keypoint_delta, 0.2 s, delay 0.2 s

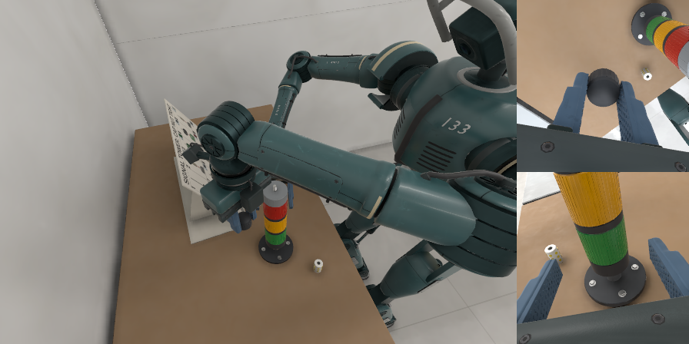R 11 637 468, 1 29 -96, -100 -1 -2, 85. L -51 431 285, 1 100 0, 70 -1 71, 29. Base. Camera 757, -4 73 68, 100 5 0

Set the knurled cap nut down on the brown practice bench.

R500500500 L494578488502500486495500516 B500500500
